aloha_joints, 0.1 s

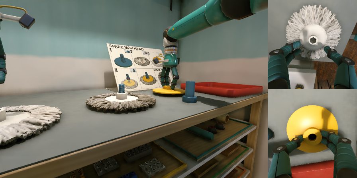R joints -60 141 78 39 -66 86 -172, 584 -535 40, 0 0 -100, 94 -33 0, 44, tips 0 -32 145, 12 29 146, -12 29 146. L joints 121 46 -66 91 -84 101 -107, 526 46 100, 2 2 -100, -100 0 -2, 64, tips 0 41 145, 12 -40 147, -12 -40 146. Torso joints 332. Base. Camera 166 -52 112, 82 -55 -14, -56 -83 0
[2.119, 0.808, -1.151, 1.591, -1.470, 1.769, -1.875, 0.51, 0.000, 0.041, 0.145, 0.012, -0.040, 0.147, -0.012, -0.040, 0.146, -1.050, 2.461, 1.370, 0.672, -1.156, 1.496, -2.999, 0.35, 0.000, -0.032, 0.145, 0.012, 0.029, 0.146, -0.012, 0.029, 0.146, 0.332, 0.000, 0.000, 0.000]

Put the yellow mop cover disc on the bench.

[2.119, 0.808, -1.151, 1.592, -1.470, 1.770, -1.875, 0.51, 0.000, 0.042, 0.145, 0.012, -0.040, 0.147, -0.012, -0.041, 0.147, -1.052, 2.459, 1.368, 0.675, -1.155, 1.492, -2.998, 0.23, 0.000, -0.015, 0.140, 0.012, 0.016, 0.143, -0.012, 0.016, 0.143, 0.332, 0.000, 0.000, 0.000]
